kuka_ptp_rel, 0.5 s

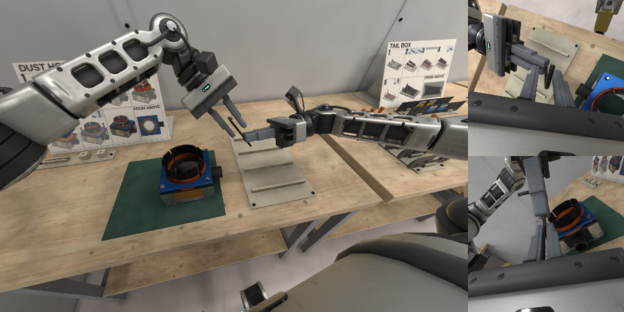R joints 48 80 -64 111 -6 53 -79, 383 -179 165, 11 99 -5, 90 -12 -41, 5. L joints 89 -2 -74 63 -62 87 -112, 399 -152 189, -42 -48 -77, -11 87 -49, 24. Torso joints 430. Base. Head -22 45. Camera 115 -31 403, 65 -27 -71, -38 -93 0

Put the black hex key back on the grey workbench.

R: GRIP(0.0)
L: PTP_REL {A1 2.62, A2 0.72, A3 1.80, A4 -3.31, A5 1.58, A6 3.96, A7 -1.49}
